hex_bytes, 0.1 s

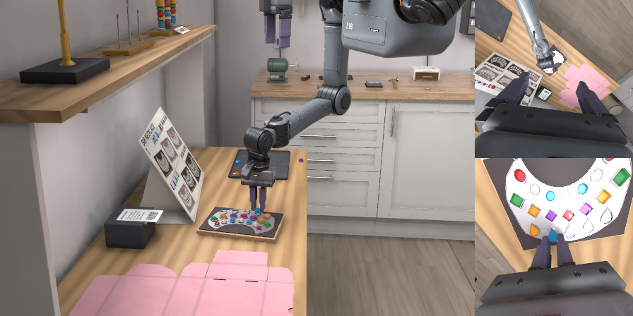R 57 664 1491, 0 100 0, -96 0 26, 17. L 105 169 1472, 0 100 0, 30 0 -95, 94. Base. Camera 709, 0 32 95, 100 1 0

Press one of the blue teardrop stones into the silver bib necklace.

8007FB81F800800800FFF800800800800800800000800800800
